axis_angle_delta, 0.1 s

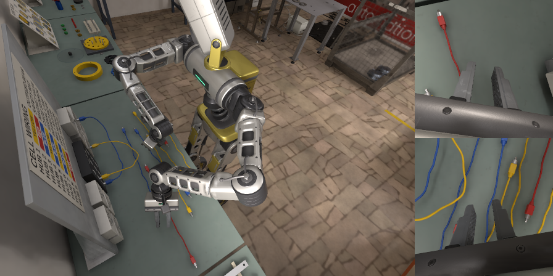R 360 -18 934, 20 -46 -86, -87 -48 6, 25. L 458 344 947, 26 46 -85, 87 -49 0, 25. Base. Camera 486 563 1743, -37 -47 -80, -84 53 8

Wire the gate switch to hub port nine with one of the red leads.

right position: -2.9 2.1 -1.6; rotation: 0.21 -0.04 -0.98 9.6; gripper: 2.6
left position: -1.4 4.3 -1.9; rotation: 0.01 0.03 1.00 9.6
base: 0.0 0.0 0.0
